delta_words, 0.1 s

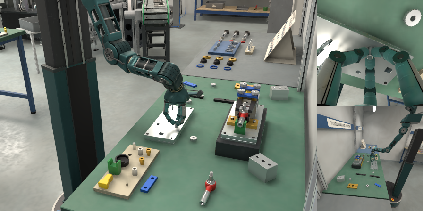R 61 650 1216, 0 100 2, -45 2 -89, 6, tips 0 -12 152, 10 6 152, -10 6 152. Base. Camera 699, -1 43 90, 100 2 0

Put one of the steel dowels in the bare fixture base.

R right 0 tipaway 0 close 6t500515492i481489488m519488487
